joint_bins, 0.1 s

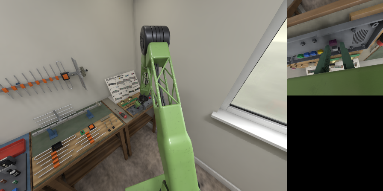R joints 3 38 126 116 16 33, 793 19 15, 41 23 -88, -49 87 0, 28. Torso joints 555. Base. Camera 25 170 701, 79 -23 -56, -28 -96 0

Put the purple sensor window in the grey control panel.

130 129 132 144 139 110 69 128 128 128 128
